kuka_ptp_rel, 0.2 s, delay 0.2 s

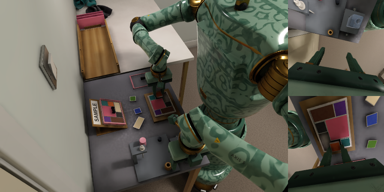R joints 76 30 -85 130 -154 120 146, 343 -86 40, 0 0 -100, 100 -1 0, 28. L joints 110 74 -100 133 123 -105 2, 381 300 132, 0 0 -100, -100 1 0, 70. Torso joints 247. Base. Camera 547 514 746, -14 -64 -76, -96 27 -5

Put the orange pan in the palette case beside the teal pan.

R: PTP_REL {A1 -0.18, A2 -0.41, A3 -0.16, A4 -0.44, A5 -0.23, A6 -0.14, A7 0.07}
R: GRIP(20.2)
